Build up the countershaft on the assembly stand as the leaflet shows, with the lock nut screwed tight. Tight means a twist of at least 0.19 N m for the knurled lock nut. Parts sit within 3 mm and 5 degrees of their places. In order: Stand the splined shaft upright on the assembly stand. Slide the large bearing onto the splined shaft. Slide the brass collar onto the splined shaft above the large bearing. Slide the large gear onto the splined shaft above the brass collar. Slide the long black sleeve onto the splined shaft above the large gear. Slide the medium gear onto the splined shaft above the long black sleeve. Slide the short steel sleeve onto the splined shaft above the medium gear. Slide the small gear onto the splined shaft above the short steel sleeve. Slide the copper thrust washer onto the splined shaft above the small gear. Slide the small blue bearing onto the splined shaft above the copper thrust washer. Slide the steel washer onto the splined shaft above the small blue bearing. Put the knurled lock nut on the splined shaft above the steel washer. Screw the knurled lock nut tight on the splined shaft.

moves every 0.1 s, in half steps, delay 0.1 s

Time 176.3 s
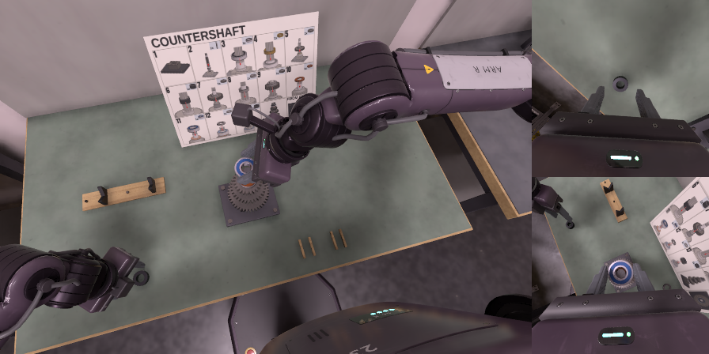C569 R491624307450587505510500600046e599567315 L427669255501600500547500588058e406573190

R503504497
hold
hold
hold
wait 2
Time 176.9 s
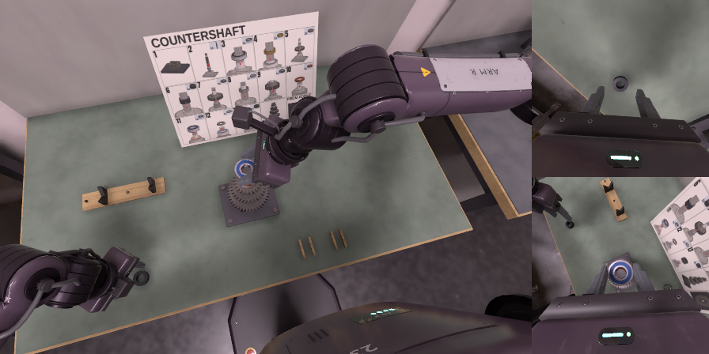C569 R491625307450587505510500600046e599567315 L427669255500600500547500588058e406573190

R504498499
Re500492500
R504498499
hold
hold
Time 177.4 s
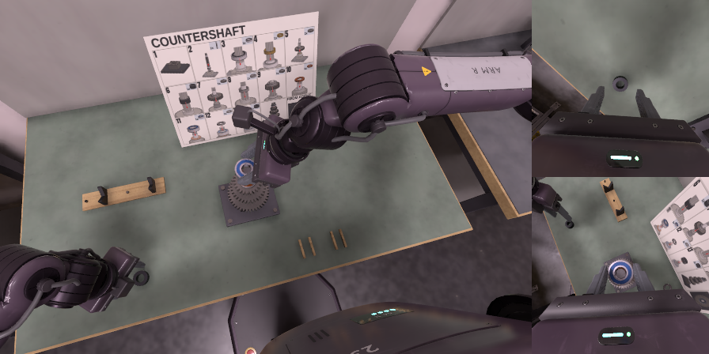C569 R492625307450587505510500600046e599566315 L427669255500600500547500588058e406572190

R505498496
R505500496
hold
hold
hold
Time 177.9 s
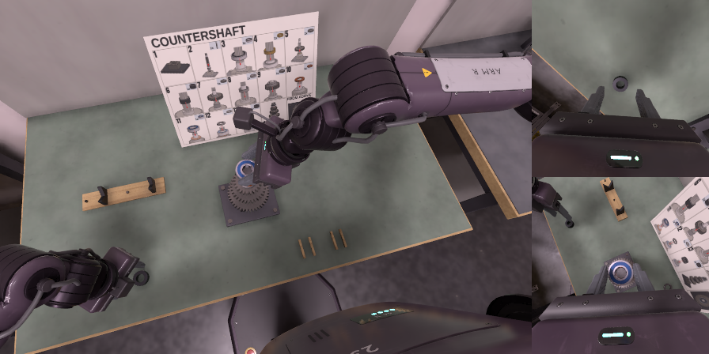C569 R492625307450587505510500600046e600566315 L427669255500600500547500588058e406573190

R504500499
hold
R504502499
hold
R502502499
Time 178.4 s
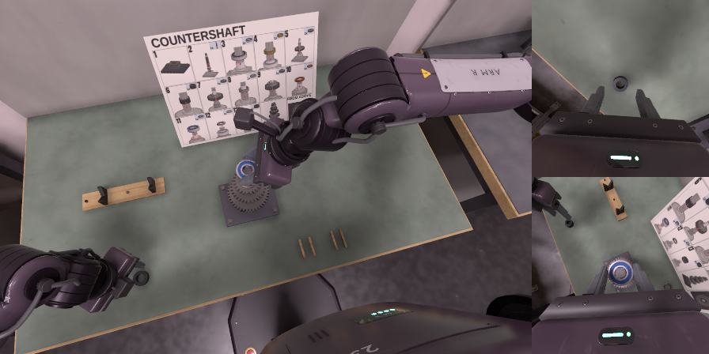C569 R492626307450587505509500600046e600567315 L427669255500600500547500588058e406573190

hold
R501500498
hold
hold
hold
